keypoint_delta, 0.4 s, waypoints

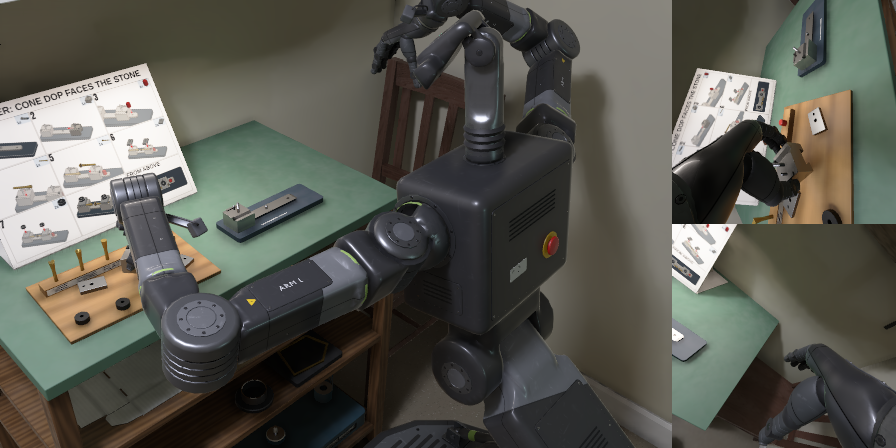R 142 557 1431, 0 100 0, -72 0 69, 96, tips 15 -12 123, 21 106 124, 4 106 125, -13 107 122, -28 104 102. L -346 740 1007, -38 93 3, -7 0 -100, 42, tips 15 -18 124, 24 -75 125, 6 -75 125, -10 -42 56, -22 -42 51. Camera 810, 1 55 83, 100 -2 0

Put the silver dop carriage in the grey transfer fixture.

R500500500500500499500500499 L547501537492499553522498515t502468491i498516496m499517495r500498499l500500500
